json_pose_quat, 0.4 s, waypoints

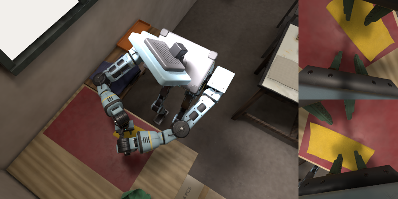R 525 -95 76, 7 11 -99, 66 -75 -3, 36. L 604 -27 78, -11 -5 -99, -66 75 4, 36. Base. Camera 770 235 1364, -37 -24 -90, -54 84 0
{"right": {"position": [0.525, -0.095, 0.076], "rotation": [0.037, -0.934, -0.352, -0.051], "gripper": 0.036}, "left": {"position": [0.604, -0.027, 0.078], "rotation": [0.063, 0.353, -0.933, 0.004], "gripper": 0.036}, "base": [0.000, 0.000, 0.000]}

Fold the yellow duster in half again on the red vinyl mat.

{"base": [0.002, 0.015, -0.042]}
